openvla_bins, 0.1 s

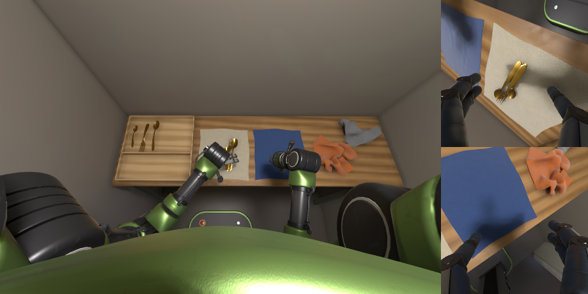R 290 78 816, 42 22 88, 85 23 -47, 112, tips 0 -65 146, 12 64 147, -12 64 147. L 17 77 890, 41 9 91, -86 38 35, 110, tips 0 64 146, 12 -63 147, -12 -63 147. Base. Head 0 66. Camera 916, 0 -41 -91

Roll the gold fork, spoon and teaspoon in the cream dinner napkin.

128 123 132 128 125 127 191 128 132 128 128 124 128 128 125 128 130 127 127 128 128 115 187 128 125 128 128 132 128 128 132 128 128 128 128 128 128
